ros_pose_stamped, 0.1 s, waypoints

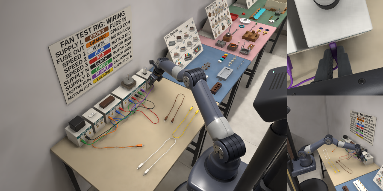R 715 -303 854, 38 -1 -93, -1 -100 0, 11. Base. Camera -7 726 1906, 45 -58 -68, -79 -61 0
pose: {position: {x: 0.7154, y: -0.3027, z: 0.8540}, orientation: {x: 0.981, y: -0.003, z: 0.194, w: 0.002}}
gripper: {position: 0.0107}
base: {forward: 0.0000, left: 0.0000, turn_left: 0.000}

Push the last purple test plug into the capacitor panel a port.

pose: {position: {x: 0.7133, y: -0.3023, z: 0.8524}, orientation: {x: 0.982, y: 0.000, z: 0.191, w: 0.000}}
gripper: {position: 0.0257}
base: {forward: -0.0003, left: 0.0004, turn_left: 0.000}
